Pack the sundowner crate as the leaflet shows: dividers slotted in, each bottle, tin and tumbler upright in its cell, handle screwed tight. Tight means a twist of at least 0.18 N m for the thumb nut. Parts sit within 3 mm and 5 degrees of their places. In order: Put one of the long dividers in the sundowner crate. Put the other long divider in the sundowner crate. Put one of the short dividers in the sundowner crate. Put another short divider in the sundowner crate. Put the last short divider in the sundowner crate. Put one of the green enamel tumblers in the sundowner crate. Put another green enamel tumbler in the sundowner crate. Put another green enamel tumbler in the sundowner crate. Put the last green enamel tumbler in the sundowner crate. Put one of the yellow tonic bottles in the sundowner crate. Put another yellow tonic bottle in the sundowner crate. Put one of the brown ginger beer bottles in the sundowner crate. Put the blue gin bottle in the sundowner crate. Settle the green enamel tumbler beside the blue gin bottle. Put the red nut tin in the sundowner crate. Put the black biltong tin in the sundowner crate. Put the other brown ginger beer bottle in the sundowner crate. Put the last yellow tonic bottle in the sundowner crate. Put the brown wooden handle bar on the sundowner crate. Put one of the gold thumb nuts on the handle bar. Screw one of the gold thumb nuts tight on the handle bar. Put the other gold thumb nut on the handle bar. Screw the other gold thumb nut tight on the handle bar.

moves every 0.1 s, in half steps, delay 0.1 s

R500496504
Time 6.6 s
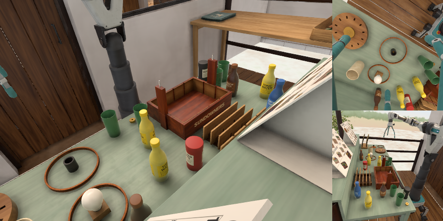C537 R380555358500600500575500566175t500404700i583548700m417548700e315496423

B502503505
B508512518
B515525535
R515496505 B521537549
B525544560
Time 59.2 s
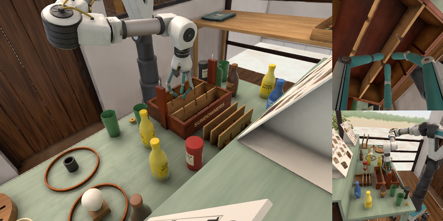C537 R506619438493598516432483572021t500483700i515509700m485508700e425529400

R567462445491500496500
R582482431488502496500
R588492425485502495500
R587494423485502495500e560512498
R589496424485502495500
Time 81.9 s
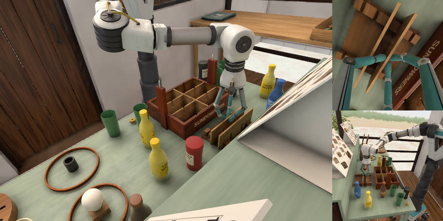C537 R549624396500600500433500575007t500489700i508506700m493505700e458536403

Rt500516494i485491493m515490492
Rt500528489i470482484m529482483
Rt500534484i463477477m538476475
Rm537476476
Rt500532485m536477476
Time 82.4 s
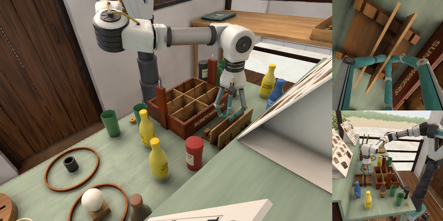C537 R549624396500600500433500575000t500491699i504504698m497504699e458536403

R499492503
R499484503
R498476504
R498468504
R498460504
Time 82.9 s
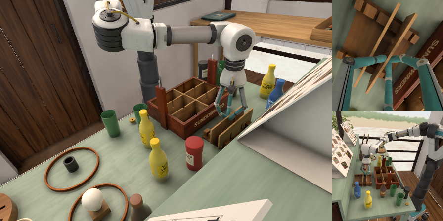C537 R549622396500600500433500575000t500492698i504505698m497504698e458536402

R498448504
R500434504
R500420507
R499412510
R494422518500510500500
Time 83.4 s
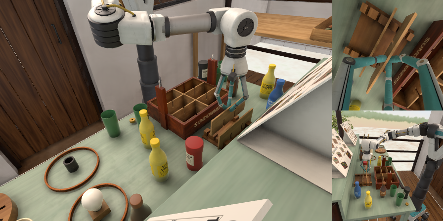C537 R549611396501600500433501575000t500492698i504505698m497505698e457531401

R487450529501526502500
R483476541503538501500
R483492548501544502500
R482496551500544500500
R482496551500544500500
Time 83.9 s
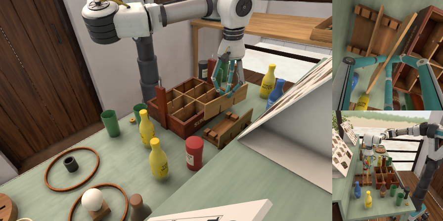C537 R547601402500600500449500586000t500492698i504505698m497505698e454529400

R479496550500544500500
R478496551501546502500e483500496
R478496551501546502500
R479496553501546502500
R479496553500546500500
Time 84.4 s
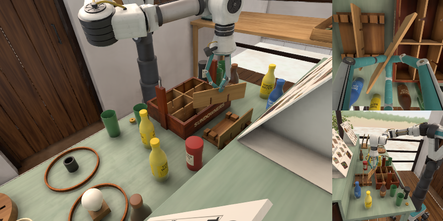C537 R543600412500600500478500597000t500492698i504505698m497505698e451530399

R481496554502544499500
R480498552502544499500
R480498552501544502500
R478498551501546502500
R478498551500546500500
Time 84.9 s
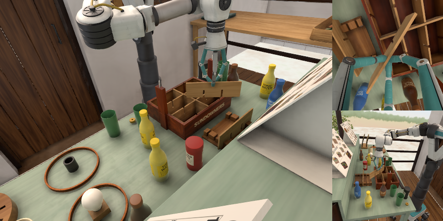C537 R538600424501600500515500599000t500492698i504505698m497505698e449532400

R478496551500546500500
R479496550500544500500
R480496552501544502500
R482496551501546502500
R481496554500546500500
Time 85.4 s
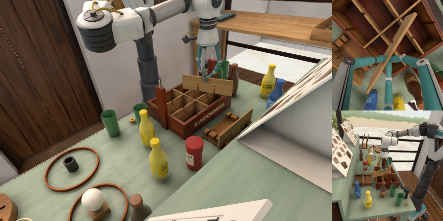C537 R534600434500600500548500588000t500492698i504505698m497505698e448535401

R482498555500546500500
R484500550500538500500
R487506536500526500500
R490512522500514500500
R494512513
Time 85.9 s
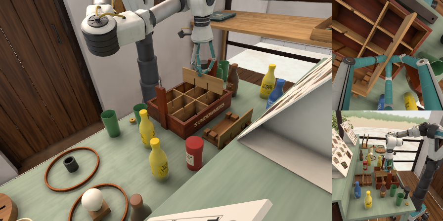C537 R530600444500600500573500569000t500492698i504505698m497505698e449539402

R496508509
hold
hold
hold
R501502502500502500500
R501504502500504500500
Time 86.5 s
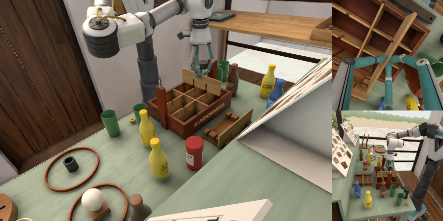C537 R529603446501600500574500567000t500492698i504505698m497505698e449540403

R501508502500504500500
R499508503
R499508503
R499506503
hold
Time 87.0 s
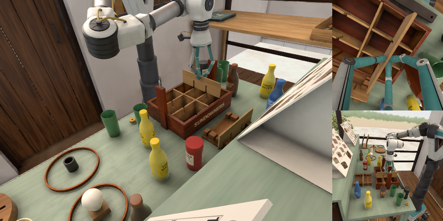C537 R529605446500600500576500565000t500492698i504505698m497505698e449541403

hold
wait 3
R499500503
R499502503
R499504503
R500506504
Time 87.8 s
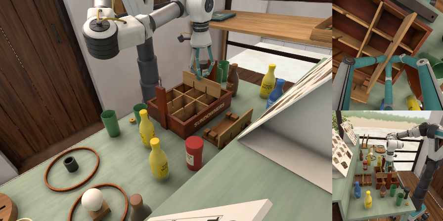C537 R529606445500600500576500565000t500492698i504505698m497505698e448541403

R500508504
R499508503
hold
R498504501
hold
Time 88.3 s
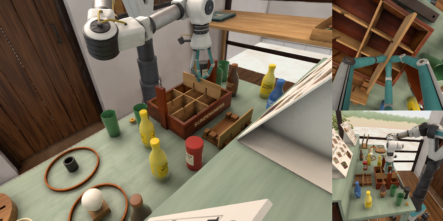C537 R530607446500600500576499565000t500492698i504505698m497505698e448542404

R499500503
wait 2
R499500503
R499504503
R499508503
R499512503
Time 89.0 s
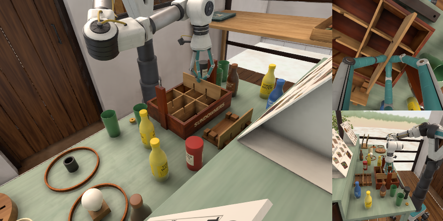C537 R530608445501600500576499565000t500492698i504505698m497505698e448542404

R499514506
R499516506
R500512504
R501510502
hold
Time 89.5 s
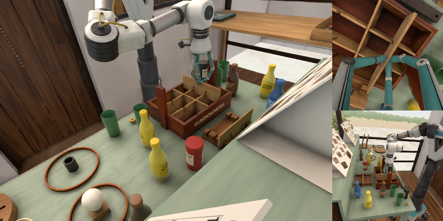C537 R530612446500600500576500565000t500492698i504505698m497505698e448544404

hold
hold
R499500503
R498504504
R498508504
R499512503
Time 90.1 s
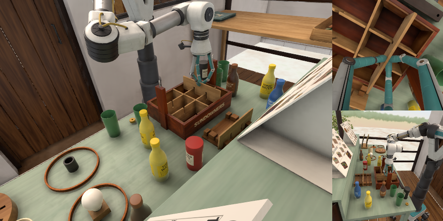C537 R530613446500600500576499565000t500492698i504505698m497505698e448544405

R499514503
R499516503
R499512503
R499510503
hold
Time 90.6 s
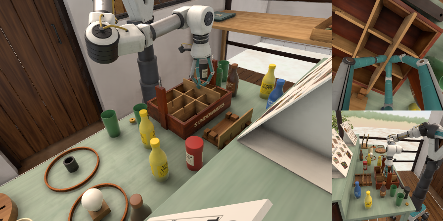C537 R530616446500600500576500565000t500492698i504505698m497505698e447545405

hold
hold
R499500503
R500502504
R500508504
R500510504
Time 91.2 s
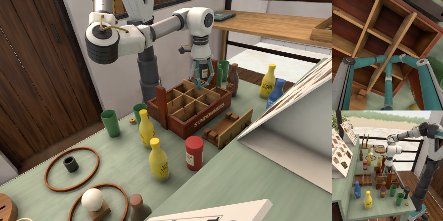C537 R530618446500600500576499565000t500492698i504505698m497505698e447546405

R499514503
R499514503
R499514503
R499512503
R499510503
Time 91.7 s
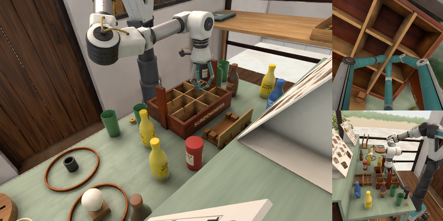C537 R530621446500600500576500565000t500492698i504505698m497505698e447547406

R499508503
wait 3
Rt500516493i481488490m519487490
Rt500499500i500500501m500500501
Ri501500500m499500500
Rt500499500i501501500m499501500
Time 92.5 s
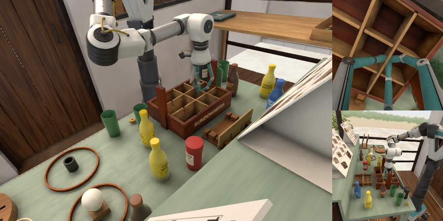C537 R530623446501600500576499565002t500491698i505505698m497505699e447548406

Rt500499500i501500499m499500499
Rt500498499i502501499m498501499
Rt500493500i506502500m492503500
Rt500493501i507502501m491503501
Rt500496501m493502501
Rt500500501i503501501
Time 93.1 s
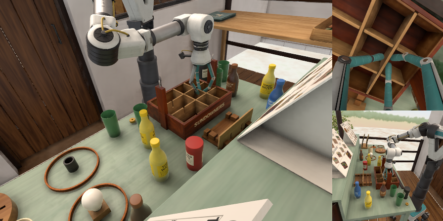C537 R530623446500600500576499565017t500483699i511508699m488509699e447548406

Rm499500500
hold
Ri501500500
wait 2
R499482503
R498466501
R502448492500496500500
R505442478500488500500
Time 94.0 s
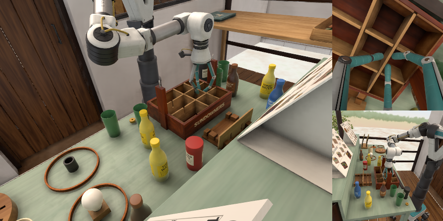C537 R530621446500600500576500565021t500483700i515509699m486509699e447547406

R513446452498474501500
R522458433498464501500
R528470424498458501500
R529480428500456500500
R526486439500456500500
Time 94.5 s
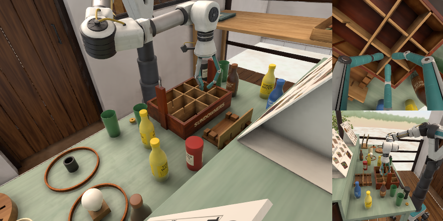C537 R533611435500600500562500579021t500483700i515509699m486509699e447540403

R523492450500454500500
R520494457500454500500
R520496460499454498500
R520496460497456499500
R520498460497456499500
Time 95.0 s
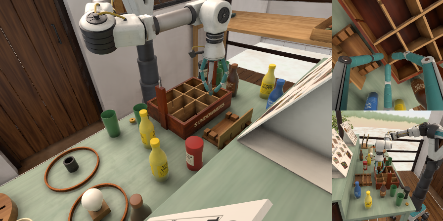C537 R539609423500600500531500595021t500483700i515509699m485509699e449536401

R520498460500456500500
R520498457500456500500e510482496
R519500458500454500500
R519498458499454498500
R515500460499454498500
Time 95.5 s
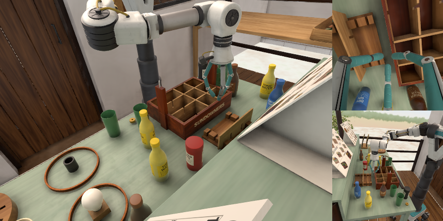C537 R543610413500600500497500600021t500483700i515509699m485509699e452533401

R515496460499456498500
R518496461497456499500
R520498460498456501500
R520500460500456500500
R520498460500456500500
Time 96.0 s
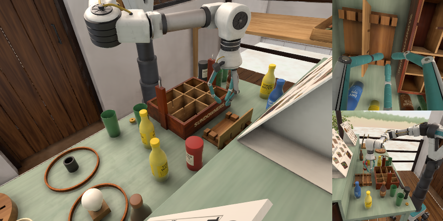C537 R547610404500600500463500593021t500483700i515509699m485509699e455532400

R518500461499454498500
R519504462499456498500
R520518464499468498500
R522530468497482499500
R519534474
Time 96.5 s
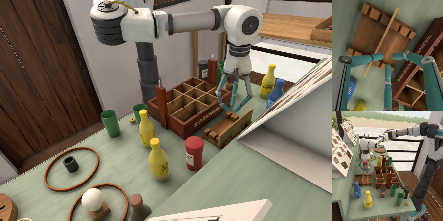C537 R552611395500600501436500576021t500483700i515509699m485509699e460531401

R515530482
R506518491
R502508499500500500500
hold
hold
